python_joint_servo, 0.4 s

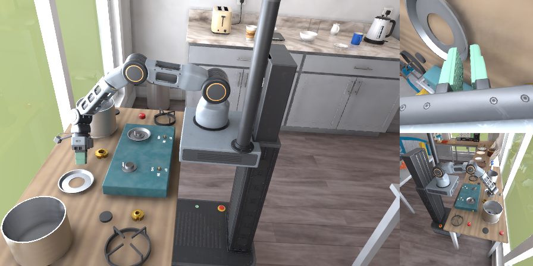R joints -3 74 66 45 55 -38, 596 136 43, -10 58 -81, 13 -80 -59, 14. Torso joints 593. Base. Camera 128 1081 892, -2 -82 -57, -100 -3 8
arm.servo_j([-0.048, 1.292, 1.149, 0.793, 0.959, -0.671])
arm.gripper.move(0.014)
torso.move(0.593)
base.move(0.000, 0.000, 0.000)

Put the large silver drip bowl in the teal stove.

arm.servo_j([-0.079, 1.378, 1.052, 0.800, 0.953, -0.642])
arm.gripper.move(0.009)
